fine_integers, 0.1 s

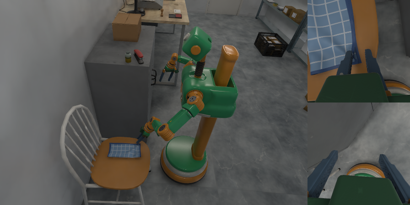R 227 -401 643, 26 0 -97, -83 -50 -22, 80. L 389 142 499, 47 1 -88, -2 -100 -2, 24. Camera 275 954 1592, 2 -74 -67, -100 -6 4
22705,-40074,64274,-25945,14914,-3396,8000,38925,14180,49902,-30371,379,-7534,2376

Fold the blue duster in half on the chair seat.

22700,-40069,64282,-25941,14913,-3396,8000,38482,14144,52592,-30385,363,-7554,2376
